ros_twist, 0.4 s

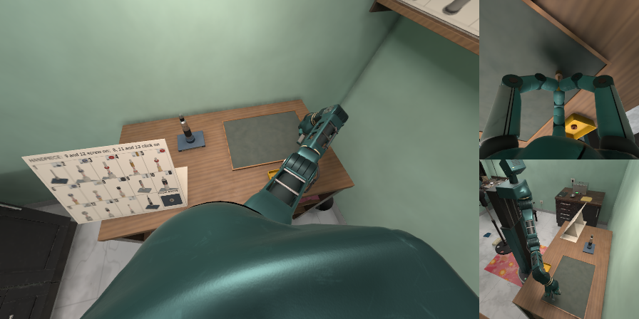R 437 -493 862, 0 0 -100, -99 12 0, 4, tips 0 -10 135, 8 5 135, -9 5 135. Base. Camera 98 -25 1493, 48 -19 -86, -36 -93 0

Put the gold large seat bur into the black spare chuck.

twist: {linear: {x: 0.062, y: 0.135, z: 0.092}, angular: {x: 0.00, y: 0.00, z: 0.16}}
gripper: {position: 0.000}
thumb: {thumb_x: 0.000, thumb_y: 0.000, thumb_z: 0.000}
index: {index_x: 0.000, index_y: 0.000, index_z: 0.000}
middle: {middle_x: 0.000, middle_y: 0.000, middle_z: 0.000}
cmd_vel: {linear: {x: 0.000, y: 0.000}, angular: {z: 0.000}}
